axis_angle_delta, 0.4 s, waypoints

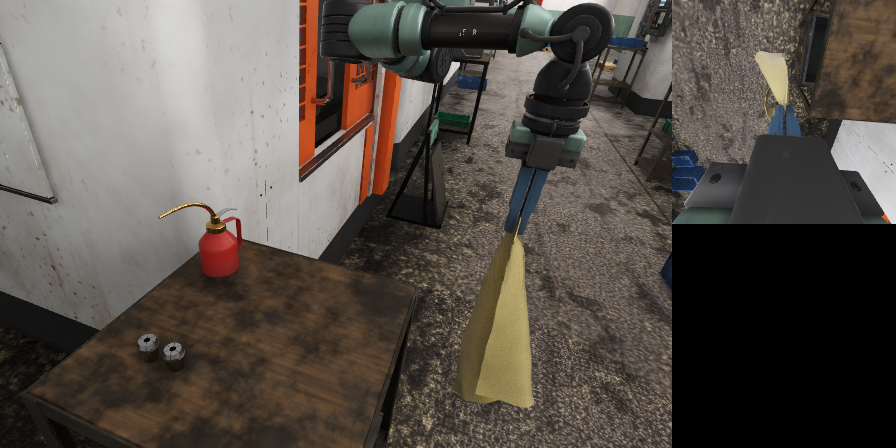R 418 221 1144, 0 -1 -100, 0 -100 1, 2. Camera 958 143 1412, -81 -28 -51, -36 93 5

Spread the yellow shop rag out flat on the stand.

position: 0.0 -1.2 -10.6; rotation: 0.89 0.45 -0.05 0.4; gripper: 0.3
